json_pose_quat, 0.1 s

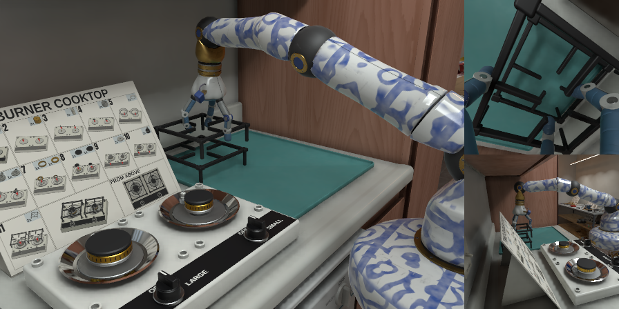R 718 -69 124, 10 -1 -100, 99 -2 10, 92, tips 0 -72 145, 32 32 146, -32 31 146. Base. Camera -45 715 472, 61 -71 -36, -76 -65 -2
{"arm": {"position": [0.718, -0.069, 0.124], "rotation": [0.037, 0.714, 0.698, 0.034], "gripper": 0.092, "thumb": [0.000, -0.072, 0.145], "index": [0.032, 0.032, 0.146], "middle": [-0.032, 0.031, 0.146]}, "base": [0.000, 0.000, 0.000]}

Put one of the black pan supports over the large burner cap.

{"arm": {"position": [0.716, -0.069, 0.131], "rotation": [0.038, 0.714, 0.698, 0.035], "gripper": 0.077, "thumb": [0.000, -0.040, 0.147], "index": [0.016, 0.009, 0.140], "middle": [-0.016, 0.009, 0.140]}}
